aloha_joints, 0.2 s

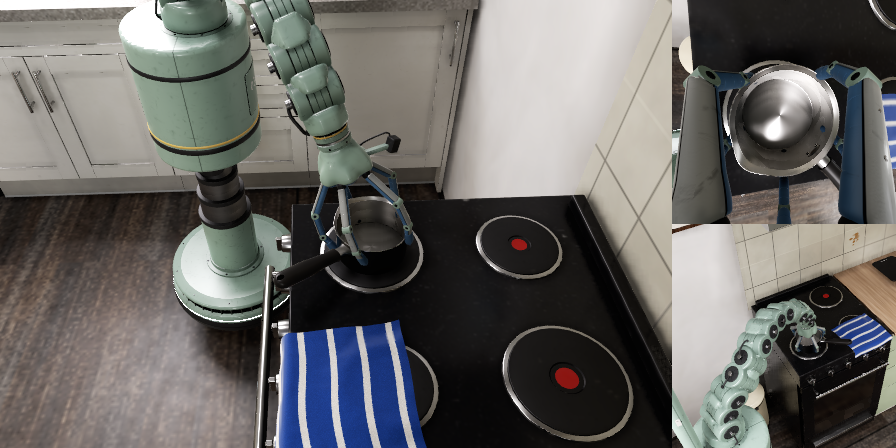R joints 79 20 -14 15 34 13 66, 397 -551 959, 32 -22 -92, -77 -63 -12, 126, tips 0 -69 191, 72 -23 191, 40 55 191, -42 58 191, -69 -22 192. Torso joints 224. Camera 312 -1219 1698, 2 69 -73, 100 -4 -1
[1.371, 0.343, -0.243, 0.269, 0.602, 0.225, 1.161, 0.69, 0.000, -0.069, 0.191, 0.072, -0.023, 0.191, 0.040, 0.055, 0.191, -0.042, 0.058, 0.191, -0.069, -0.022, 0.192, 0.224]

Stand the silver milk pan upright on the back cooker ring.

[1.367, 0.342, -0.240, 0.272, 0.612, 0.222, 1.151, 0.61, 0.000, -0.052, 0.191, 0.043, -0.012, 0.191, 0.019, 0.028, 0.188, -0.020, 0.030, 0.189, -0.039, -0.011, 0.191, 0.224]
